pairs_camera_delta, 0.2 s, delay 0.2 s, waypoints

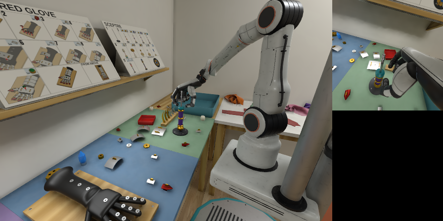R 96 -21 967, -18 98 4, -86 -18 49, 27, tips 23 33 154, 23 101 157, 9 62 105, -14 58 92, -30 56 84. Base. Camera 1281, 0 -93 -37

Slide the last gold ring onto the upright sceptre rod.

position x=-62 y=-19 z=+40 rotation rx=-1.8 ry=+10.9 rz=-4.4 grip=+1 thumb thumb_x=+0 thumb_y=+0 thumb_z=+0 index index_x=+0 index_y=+0 index_z=+0 middle middle_x=+0 middle_y=+0 middle_z=+0 ring ring_x=+0 ring_y=+0 ring_z=+0 little little_x=+0 little_y=+0 little_z=+0 | base forward=+0 left=+0 turn_left=+0.0
